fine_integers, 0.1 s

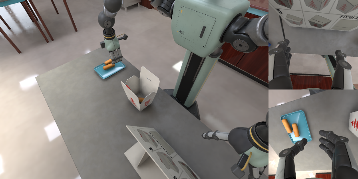R 495 -238 1012, -4 -7 -100, 14 99 -7, 34, tips 0 -26 145, 23 25 146, 0 25 146, -23 25 147. L 517 449 1069, 0 0 -100, 0 -100 0, 126, tips 0 76 145, 23 -74 147, 0 -74 147, -23 -74 147. Base. Camera 789 358 1531, -36 -50 -79, -78 62 -4
49483,-23799,101193,-2257,-30980,1089,3357,0,-2639,14473,2303,2521,14648,0,2488,14640,-2303,2516,14670,51678,44861,106918,31395,5,-31,12610,0,7574,14486,2303,-7409,14653,0,-7409,14653,-2303,-7410,14653,0,0,0

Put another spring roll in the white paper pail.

49595,-27215,99749,-2151,-31104,1519,3541,0,-2739,14473,2303,2489,14640,0,2587,14640,-2303,2492,14663,51681,44844,106917,31406,5,-35,12610,0,7574,14486,2303,-7409,14653,0,-7409,14653,-2303,-7410,14652,3,9,2
